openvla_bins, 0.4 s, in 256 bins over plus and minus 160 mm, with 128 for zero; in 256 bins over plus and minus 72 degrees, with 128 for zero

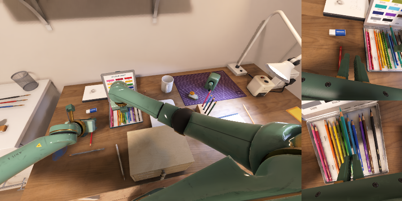R -145 56 699, -6 45 89, 97 -17 15, 6. L -298 100 617, -3 -8 100, 100 -3 3, 12. Base. Head -22 50. Camera 626, 0 -64 -77

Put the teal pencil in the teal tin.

127 141 142 128 128 128 1 128 128 128 128 128 128 29 128 128 128 128 128
